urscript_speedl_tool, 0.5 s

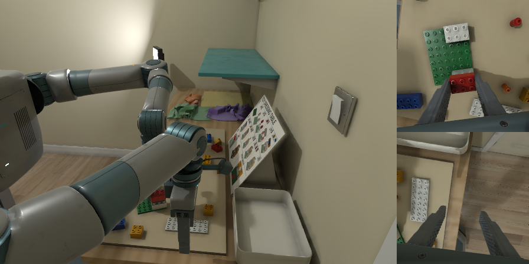R -21 487 429, 0 100 0, -9 0 -100, 68. L -126 540 637, 0 100 0, 95 0 31, 47. Base. Camera 1384, 1 44 90, 100 -2 0

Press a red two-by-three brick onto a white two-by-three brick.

speedl(in_tool([0.000, 0.000, 0.000, 0.00, 0.00, 0.00]), a=5) # right
rq_move(119) # right
speedl(in_tool([0.000, 0.004, 0.022, 0.00, 0.00, 0.00]), a=5) # left
rq_move(182) # left
set_base([0.000, 0.000, 0.000])
